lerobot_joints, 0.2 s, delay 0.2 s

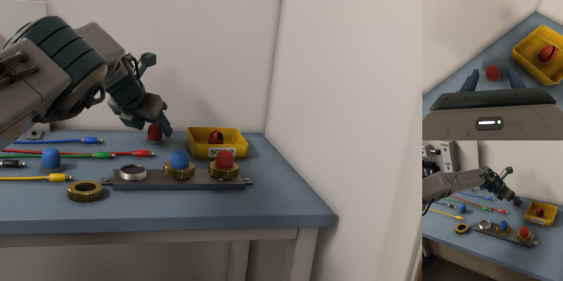R joints 7 71 40 44 -76 38 -127, 921 54 37, 72 -12 -69, -17 -99 0, 63. Torso joints 471. Camera -48 -341 375, 91 24 -33, 29 -95 9
{"j1.pos": 7.0, "j2.pos": 71.1, "j3.pos": 40.4, "j4.pos": 44.0, "j5.pos": -76.2, "j6.pos": 37.9, "j7.pos": -127.4, "grip.pos": 58, "t1.pos": 470.7}

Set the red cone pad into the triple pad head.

{"j1.pos": 6.1, "j2.pos": 73.4, "j3.pos": 40.7, "j4.pos": 40.4, "j5.pos": -75.7, "j6.pos": 37.9, "j7.pos": -129.4, "grip.pos": 58, "t1.pos": 470.8}
